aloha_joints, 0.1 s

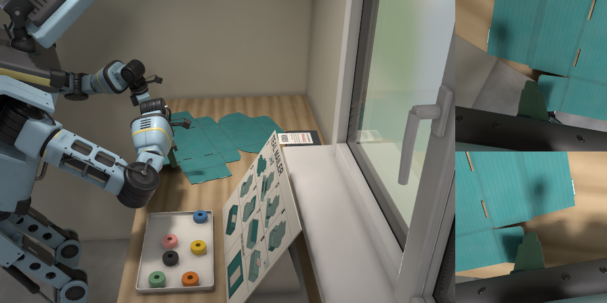R joints 78 30 -63 113 51 -103 70, 477 -130 42, 22 -2 -98, -4 -100 1, 0. L joints 63 38 -40 114 47 -106 46, 490 237 43, 22 1 -98, -3 -100 -2, 0. Torso joints 424. Base. Camera 152 -1449 876, 32 80 -51, 93 -38 -2
[1.105, 0.670, -0.700, 1.995, 0.818, -1.852, 0.799, 0.00, 1.368, 0.532, -1.097, 1.967, 0.882, -1.806, 1.216, 0.00, 0.424, 0.000, 0.000, 0.000]

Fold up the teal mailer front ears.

[1.160, 0.665, -0.831, 2.070, 0.862, -1.846, 0.973, 0.00, 1.337, 0.630, -1.080, 2.062, 0.912, -1.787, 1.199, 0.00, 0.423, 0.000, 0.000, 0.000]
